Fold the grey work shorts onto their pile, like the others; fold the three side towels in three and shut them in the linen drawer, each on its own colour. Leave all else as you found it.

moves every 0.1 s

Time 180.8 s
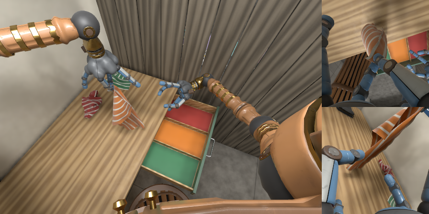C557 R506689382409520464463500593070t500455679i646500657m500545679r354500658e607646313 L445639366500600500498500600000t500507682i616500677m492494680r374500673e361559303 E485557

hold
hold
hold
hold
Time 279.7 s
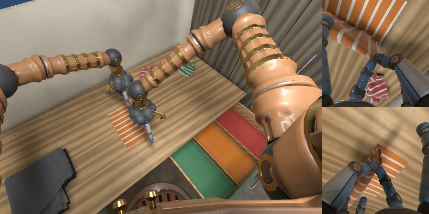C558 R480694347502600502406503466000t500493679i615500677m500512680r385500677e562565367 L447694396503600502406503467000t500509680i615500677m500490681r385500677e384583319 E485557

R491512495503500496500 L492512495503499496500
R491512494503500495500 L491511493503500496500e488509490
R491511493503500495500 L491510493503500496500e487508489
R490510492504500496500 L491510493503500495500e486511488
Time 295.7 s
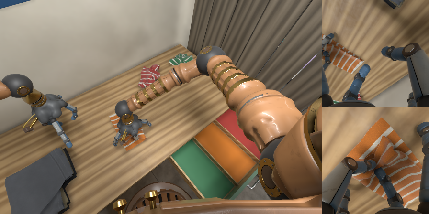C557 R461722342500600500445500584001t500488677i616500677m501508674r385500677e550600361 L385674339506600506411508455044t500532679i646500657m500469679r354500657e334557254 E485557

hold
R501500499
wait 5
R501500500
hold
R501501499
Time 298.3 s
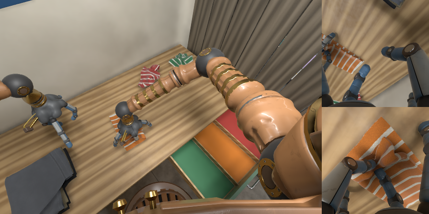C557 R461723342500600500445500584002t500487677i621500674m501509675r378500674e550602361 L385674339506600506411508455044t500532679i646500657m500469679r354500657e333557254 E485557

R498500504t500491502i520500487m499513504r484500490
R498500503t500493502i515500488m500510503r485500489
R499499502t500495501i505500495r489500492
Rt500496501i503500497r492500494
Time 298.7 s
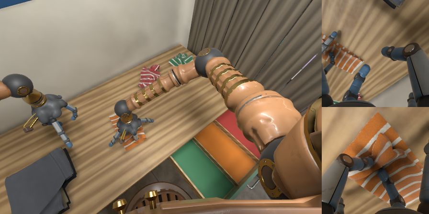C557 R460723344500600500445500584023t500479678i639500663m500521679r357500660e549602361 L385674339507600506411508455044t500532679i646500657m500469679r354500657e334557254 E485557

Rt500497501
hold
Ri505500495
Rt500499501i506500495
R501497499r498500498
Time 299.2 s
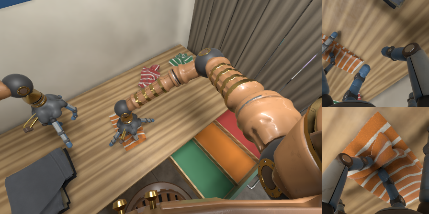C557 R460723344500600500445500584024t500478679i638500665m500522679r356500659e549602361 L385674339507600506411508455044t500532679i646500657m500469679r354500657e334557254 E485557

R501493499
R501489499t500500501i505500496
R502486498t500501500i505500496
R506485495i505500496
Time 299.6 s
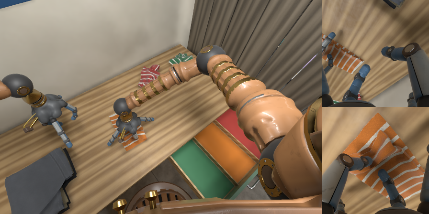C557 R460718344500600501445499584025t500477680i642500661m500522679r356500659e550599361 L385674339507600506411508455044t500532679i646500657m500469679r354500657e334557254 E485557

R509487492499500500500t500501499i504500496e505491503
R509490492i503500497
R507492493
R505495495
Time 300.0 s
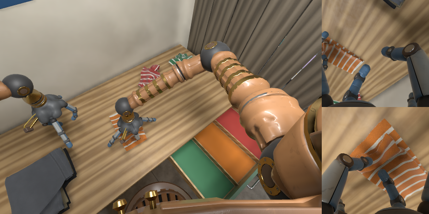C557 R463714341500600500445500584024t500478679i646500658m500522679r356500659e553596363 L385674339507600506411508455044t500532679i646500657m500469679r354500657e333558254 E485557

hold
hold
Rt500498500m500501500
Rt500493500m500507500
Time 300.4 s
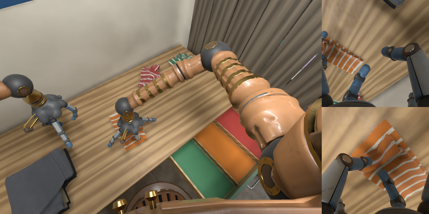C557 R463714340500600500445500584026t500477679i646500658m500523679r356500659e553596363 L385674339507600506411508455044t500532679i646500657m500469679r354500657e334558254 E485557

Rt500488500m500512500
Rt500485500m500516500
hold
hold
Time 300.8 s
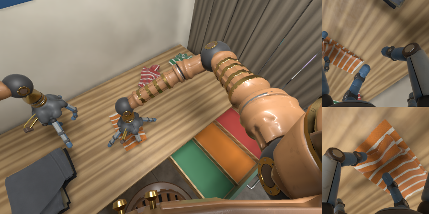C557 R463714340500600500445500584057t500461679i646500658m500538679r356500659e553596363 L385674339506600506411508455044t500532679i646500657m500469679r354500657e333558254 E485557

hold
hold
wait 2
R498501501t500504500m500497500r498500498
R495502504t500505500m500496500
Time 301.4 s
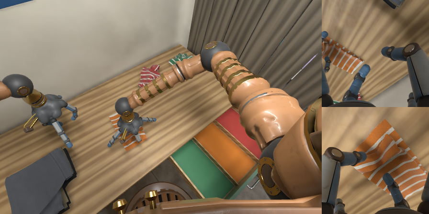C557 R462715341500600500445500584058t500462679i646500658m500539679r356500659e553596363 L385674339506600506411508455044t500532679i646500657m500469679r354500657e333558254 E485557

R493505507t500505500m500496500
R492508509t500505500m500495500
R496511506t500504500m500495500
R500513503t500501500m500499500
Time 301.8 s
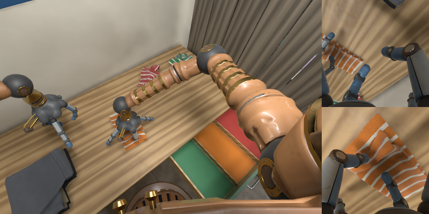C557 R459718344500600499445501584045t500468679i646500658m500533679r357500660e550599362 L385674339507600506411508455044t500532679i646500657m500469679r354500657e334558254 E485557

R501512500501500500500t500503499i498500502m500495498r498500498
R501508499t500501500i501500500m500498500r497500497e494504498
R501504499t500503499i499500501m500496499r498500498
Rt500506498i496500503m500492497r501500500
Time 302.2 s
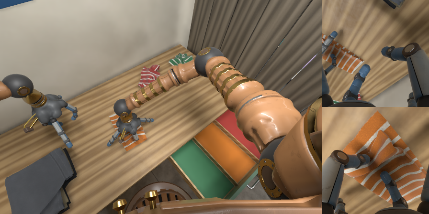C557 R459723344500600500445500584040t500470678i646500658m500530678r358500661e549601361 L385674339506600506411508455044t500532679i646500657m500469679r354500657e334558254 E485557

Rt500499501i500500499m500501501r495500496
Ri505500496r497500497
Ri508500493r497500497
Ri505500496r495500496
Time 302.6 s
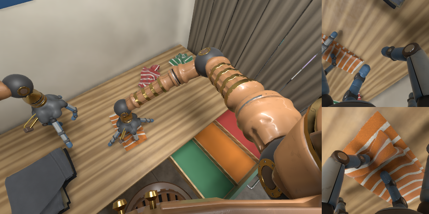C557 R459723344500600500445500584041t500470679i644500660m500530679r360500663e549601361 L385674339507600506411508455044t500532679i646500657m500469679r354500657e334558254 E485557

R501500499i503500497r495500496
R501501499i500500499
R501501499r496500496
R501501500r498500498
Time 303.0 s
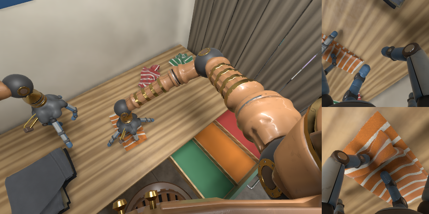C557 R459723344500600500445500584041t500470679i645500658m500531679r355500659e549602361 L385674339507600506411508455044t500532679i646500657m500469679r354500657e334558254 E485557

R501501500i501500500
R501501499
hold
hold
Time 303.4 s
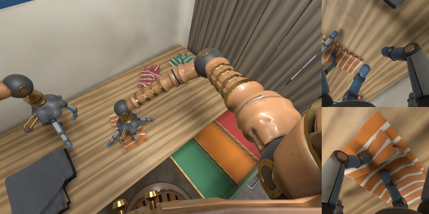C557 R459724345500600500445500584041t500470679i646500657m500531679r354500658e548602361 L385674339506600506411508455044t500532679i646500657m500469679r354500657e333558254 E485557

Rt500497500m500502500
R503501496t500490500m500509500
R505501493t500483499m500516499
R506500492t500484499m500518499
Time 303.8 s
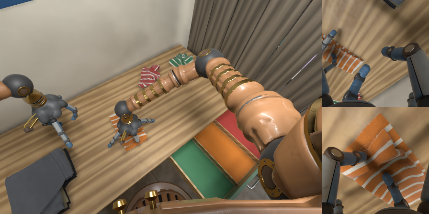C557 R460724343500600500445500584063t500457678i646500658m500541678r354500658e549602360 L385674339507600506411508455044t500532679i646500657m500469679r354500657e334558254 E485557

R505500493t500488500m500515500
R503501496t500493500
Rt500501500m500497500r501500501
Rt500507499i496500503m500488498r506500505
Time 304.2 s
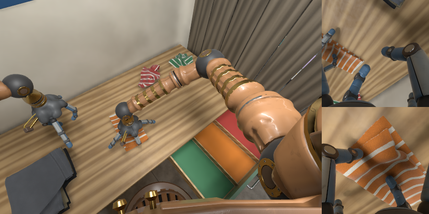C557 R461724342500600500445500584077t500452678i646500658m500549678r355500658e550603360 L385674339506600506411508455044t500532679i646500657m500469679r354500657e333558254 E485557

Rt500511498i492500507m500482496r507500506
Ri492500506r508500506
Rt500507499i492500506m500491498r508500506
R501499499t500494503i507500494m500510504r493500494
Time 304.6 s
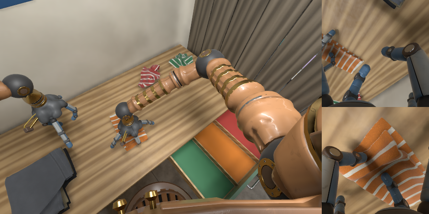C557 R461724342500600500445500584051t500462676i636500665m500533674r364500665e550603360 L385674339507600506411508455044t500532679i646500657m500469679r354500657e334558254 E485557

Rt500492504
R501498499t500491504
R502496499t500493503i502500498m500506502
R502493499m500504501
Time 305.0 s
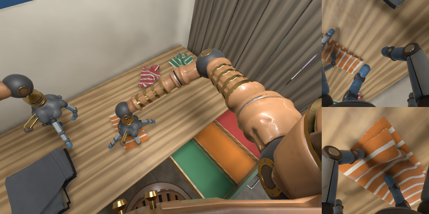C557 R461723341500600500445500584072t500452680i645500658m500545679r354500658e550602361 L385674339507600506411508455044t500532679i646500657m500469679r354500657e334558254 E485557

R503488498t500498500m500501500
R505484495t500502499
R507485491t500504498
R508489487e503494503
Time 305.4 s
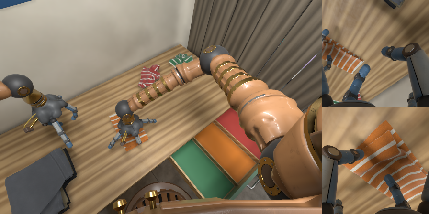C557 R463717339500600500445500584071t500454679i646500658m500545679r354500657e553599362 L385674339507600506411508455044t500532679i646500657m500469679r354500657e333557254 E485557

R507493488e502496502 Le501500504
R505496492500501500500e501499500
R503498496
hold
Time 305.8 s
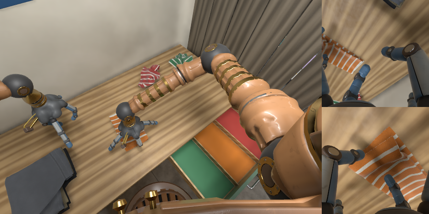C557 R465716336500600500446500584070t500455679i646500658m500545679r354500657e554598362 L385674339506600506411508455044t500532679i646500657m500469679r354500657e334557254 E485557

hold
R501500499
R501505498500499500500t500505500m500495500
R501511497
R501514498t500505500
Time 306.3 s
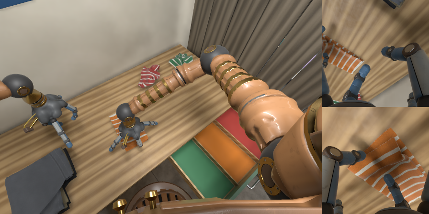C557 R465718335500600500445500584063t500459679i646500658m500542679r354500657e553600362 L385674339506600506411508455044t500532679i646500657m500469679r354500657e334557254 E485557

R500514499t500505500m500495500
R500508499
Rt500501500m500498500
Rt500504499i498500502m500494498r503500502
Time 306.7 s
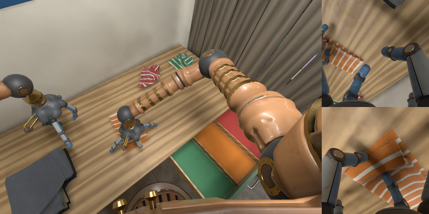C557 R464722335500600500445500584054t500463679i646500658m500538679r354500657e553603360 L385674339506600506411508455044t500532679i646500657m500469679r354500657e334557254 E485557

Rt500501500i500500499m500498500r500500501
Rt500505499i497500502m500493498r502500502
R501501500t500499501i501500499m500501501r498500499
R501502500
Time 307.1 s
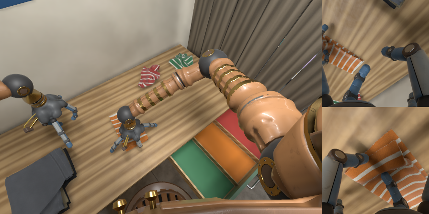C557 R464723335500600500445500584046t500467678i644500659m500533678r355500659e553603360 L385674339506600506411508455044t500532679i646500657m500469679r354500657e334557254 E485557

R501502499r499500499
R501502499t500499500
R501502499
R502501499
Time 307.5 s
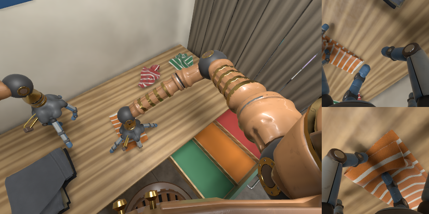C557 R464724335500600500445500584051t500464679i646500658m500535679r354500658e552604360 L385674339506600506411508455044t500532679i646500657m500469679r354500657e334557254 E485557

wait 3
R501501499
hold
R501501499m500501501
hold
R501502499m500502501
hold
Rm501502501
Rt500499500
hold
Rm501503501
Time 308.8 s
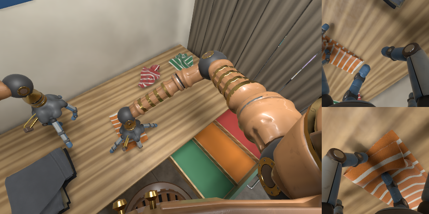C557 R464724335500600500445500584051t500464679i646500658m500535678r354500658e552604360 L385674339506600506411508455044t500532679i646500657m500469679r354500657e334557255 E485557

R502502499499500500500
Rm501503502
hold
R500501500t500504500m500497501
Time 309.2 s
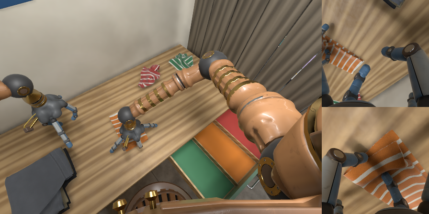C557 R464724335500600500445500584051t500464679i646500658m500535678r354500658e553604360 L385674339506600506411508455044t500532679i646500657m500469679r354500657e334557255 E485557

R499502503m500496500
R498502505t500504500m500496500
R498501505t500504500m500497501
R497501505t500504500m500498501
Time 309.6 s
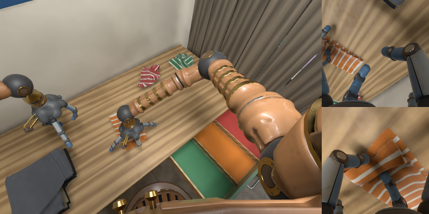C557 R463724338500600499445501584038t500470679i646500658m500527678r354500658e552604360 L385674339506600506411508455044t500532679i646500657m500469679r354500657e334557255 E485557

R497502505t500504500m500498501
R497501505t500504500m500498501
R497501506t500504501m500499502
R498502505t500504500m500498501
